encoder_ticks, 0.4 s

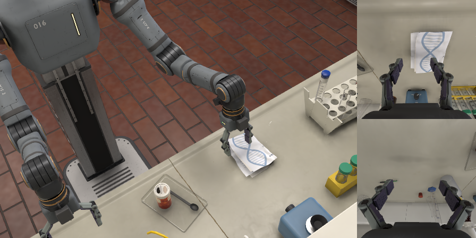R joints 44 0 82 0 -111 0, 642 -217 1066, 27 0 -96, 0 100 0, 106. L joints 32 17 82 16 -103 -2, 596 325 962, 18 0 -98, 0 100 0, 69. Torso joints 789. Camera 1173 -160 2029, -56 28 -78, 53 84 -8
2552,2048,2985,2045,789,2047,106,2408,2238,2981,2228,874,2021,69,789

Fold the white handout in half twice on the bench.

2552,2048,2985,2045,789,2047,106,2427,2240,3018,2232,816,2032,70,789
